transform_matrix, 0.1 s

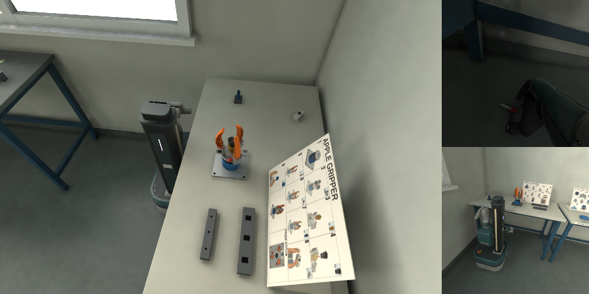R 168 -505 23, 35 -14 -93, -38 -93 0, 17, tips 17 24 106, 17 68 108, 6 44 74, -10 40 66, -21 39 60. Base. Camera -793 -380 1653, 60 9 -79, 14 -99 -1
matrix: 0.857 -0.380 0.348 0.168 -0.352 -0.925 -0.141 -0.505 0.376 -0.002 -0.927 0.023; gripper: 0.017; thumb: 0.017 0.024 0.106; index: 0.017 0.068 0.108; middle: 0.006 0.044 0.074; ring: -0.010 0.040 0.066; little: -0.021 0.039 0.060
base: 0.000 0.000 0.000

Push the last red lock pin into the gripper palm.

matrix: 0.857 -0.378 0.349 0.168 -0.350 -0.926 -0.143 -0.505 0.377 0.000 -0.926 0.023; gripper: 0.016; thumb: 0.017 0.023 0.106; index: 0.018 0.066 0.107; middle: 0.007 0.044 0.074; ring: -0.010 0.041 0.066
